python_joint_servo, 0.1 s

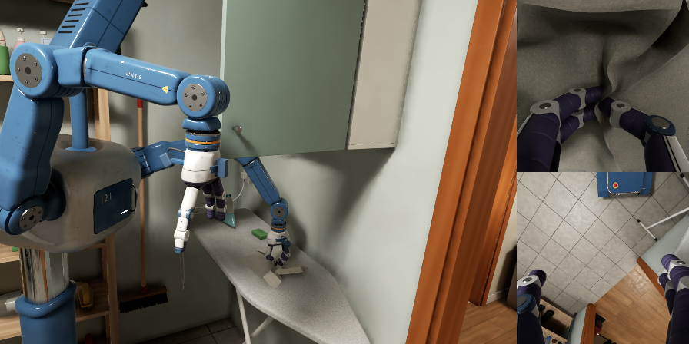R joints 162 0 80 0 -81 -90, 545 -226 1331, 0 0 -100, 0 100 0, 126, tips 0 -75 146, 12 74 147, -12 74 147. L joints 115 34 77 -24 -33 28, 557 465 893, 3 2 -100, -77 -63 -4, 0, tips 0 3 141, 12 -7 144, -12 -9 144. Torso joints 831. Camera 800 -769 1601, -26 93 -26, 96 29 7
right.servo_j([2.826, 0.000, 1.398, 0.000, -1.412, -1.571])
right.gripper.move(0.126)
right.move_thumb(0.000, -0.075, 0.146)
right.move_index(0.012, 0.074, 0.147)
right.move_middle(-0.012, 0.074, 0.147)
left.servo_j([1.999, 0.589, 1.342, -0.419, -0.577, 0.485])
left.gripper.move(0.000)
left.move_thumb(0.000, 0.003, 0.141)
left.move_index(0.012, -0.007, 0.144)
left.move_middle(-0.012, -0.009, 0.144)
torso.move(0.831)

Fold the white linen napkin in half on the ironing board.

right.servo_j([2.821, -0.003, 1.391, 0.002, -1.415, -1.570])
left.servo_j([1.970, 0.581, 1.294, -0.363, -0.617, 0.440])
left.move_thumb(0.000, -0.017, 0.128)
left.move_index(0.012, 0.012, 0.134)
left.move_middle(-0.012, 0.012, 0.134)
